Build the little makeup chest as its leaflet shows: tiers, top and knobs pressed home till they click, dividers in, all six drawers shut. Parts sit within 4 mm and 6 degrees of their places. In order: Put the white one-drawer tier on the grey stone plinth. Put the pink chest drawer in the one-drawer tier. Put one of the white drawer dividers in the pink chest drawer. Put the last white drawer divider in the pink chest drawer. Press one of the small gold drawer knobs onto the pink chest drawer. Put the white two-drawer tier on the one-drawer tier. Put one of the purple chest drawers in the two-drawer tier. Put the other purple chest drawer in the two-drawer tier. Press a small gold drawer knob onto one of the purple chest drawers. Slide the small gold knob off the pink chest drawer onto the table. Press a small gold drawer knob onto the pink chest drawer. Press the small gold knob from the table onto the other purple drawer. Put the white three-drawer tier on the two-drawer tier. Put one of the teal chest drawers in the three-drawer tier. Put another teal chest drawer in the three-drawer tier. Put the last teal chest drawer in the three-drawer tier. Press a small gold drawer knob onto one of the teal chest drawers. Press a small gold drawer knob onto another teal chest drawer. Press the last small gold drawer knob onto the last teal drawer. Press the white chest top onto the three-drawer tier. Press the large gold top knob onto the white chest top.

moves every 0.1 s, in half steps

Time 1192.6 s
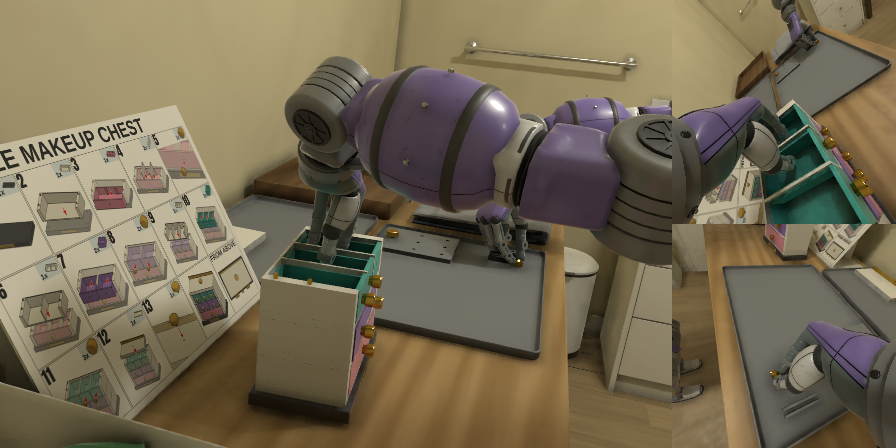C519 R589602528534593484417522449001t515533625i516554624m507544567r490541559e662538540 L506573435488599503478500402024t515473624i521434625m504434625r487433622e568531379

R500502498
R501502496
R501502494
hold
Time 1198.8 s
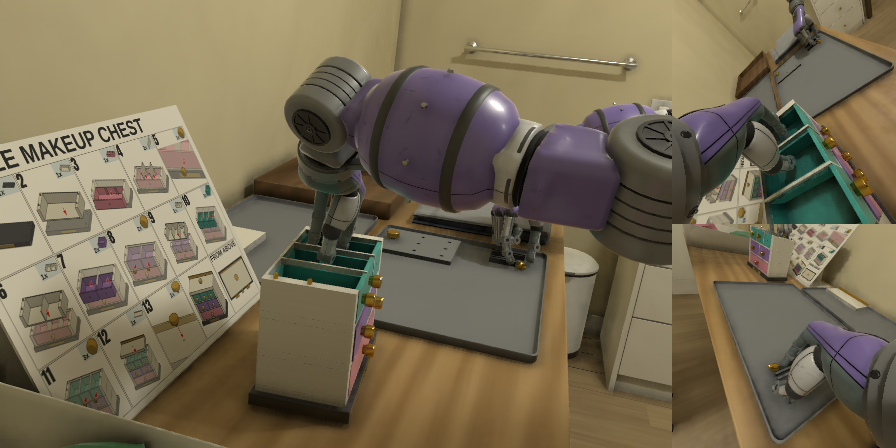C519 R592602529512595472409499459015t515525624i515568626m506543574r490541566e676536541 L506573435488599503478500402024t515473624i521434625m504434625r487433622e568531379

hold
R500502500
hold
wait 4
R501500502
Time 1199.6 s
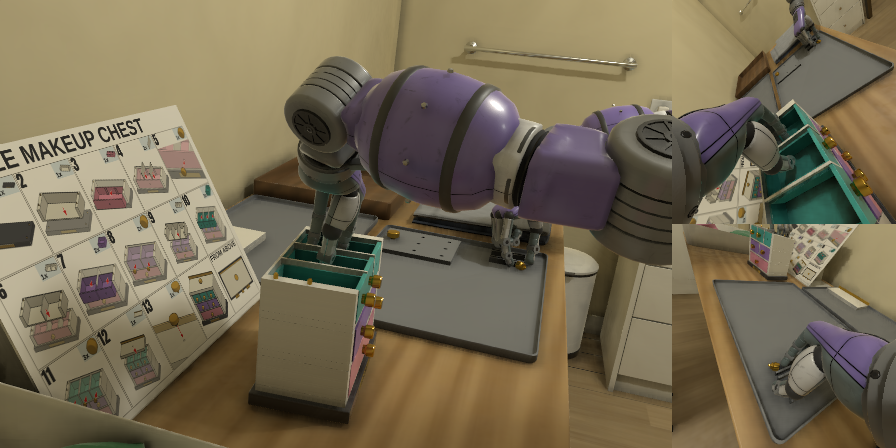C519 R592603529512595472409499459015t515525624i515568626m506543574r490541566e676537541 L506573435488599503478500402024t515473624i521434625m504434625r487433622e568531379

R503500503
R504500501
R504500499
hold
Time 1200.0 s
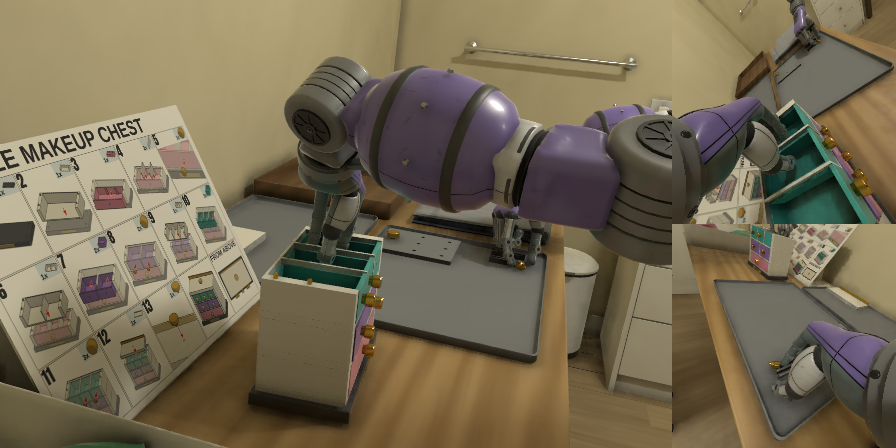C519 R593603529512595472409499460016t515525624i515568626m506543574r490541566e677536541 L506573435488599503478500402024t515473624i521434625m504434625r487433622e568531379

R502500499
R503500497
R505500497
hold
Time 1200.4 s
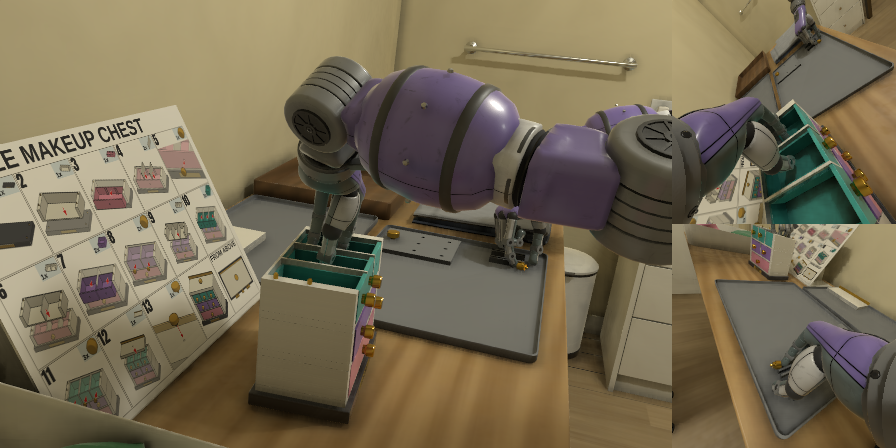C519 R593603528512595472409499459016t515525624i515568626m506543574r490541566e677536541 L506573435488599503478500402024t515473624i521434625m504434625r487433622e568531379

R502498499
R502498499
R504500499
hold
